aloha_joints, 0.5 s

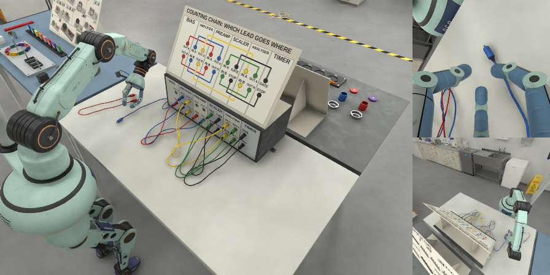R joints -17 57 66 -2 105 1, 395 128 67, -78 -24 -58, 55 17 -81, 30, tips 0 -23 147, 20 11 147, -20 11 146. Torso joints 280. Base. Camera -142 -852 925, 52 46 -72, 66 -75 0
[-0.295, 0.991, 1.151, -0.027, 1.825, 0.024, 0.21, 0.000, -0.023, 0.147, 0.020, 0.011, 0.147, -0.020, 0.011, 0.146, 0.280, 0.000, 0.000, 0.000]

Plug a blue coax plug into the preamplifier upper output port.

[-0.260, 1.045, 1.106, 0.079, 1.825, 0.115, 0.21, 0.000, -0.024, 0.147, 0.020, 0.011, 0.147, -0.020, 0.012, 0.146, 0.280, 0.000, 0.000, 0.000]
